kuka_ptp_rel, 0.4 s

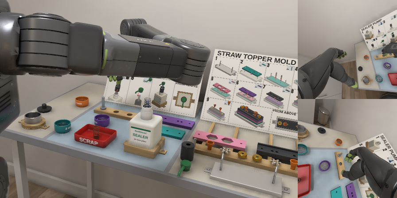R joints 71 59 -67 94 79 -60 2, 538 -289 173, -1 0 -100, 86 51 -1, 34, tips 15 23 124, 24 71 125, 7 71 125, -10 40 66, -21 39 60. L joints 103 -8 -50 68 46 -115 57, 498 -81 471, 0 0 -100, -100 0 0, 96, tips 15 12 123, 21 -106 124, 4 -106 125, -13 -107 122, -28 -104 102. Torso joints 318. Camera -523 -413 516, 93 0 -36, 2 -100 5

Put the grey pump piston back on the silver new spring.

R: PTP_REL {A1 -0.65, A2 -12.03, A3 -0.83, A4 -14.98, A5 -0.13, A6 2.67, A7 -8.42}
R: GRIP(31.8)
R: SET_thumb({thumb_x 0.1, thumb_y 0.9, thumb_z 0.0})
R: SET_index({index_x 0.0, index_y -0.9, index_z -0.1})
R: SET_middle({middle_x -1.0, middle_y -0.6, middle_z 0.0})
R: SET_ring({ring_x -0.9, ring_y 0.0, ring_z 0.5})
L: PTP_REL {A1 0.03, A2 -0.05, A3 0.00, A4 0.04, A5 0.00, A6 -0.06, A7 0.06}
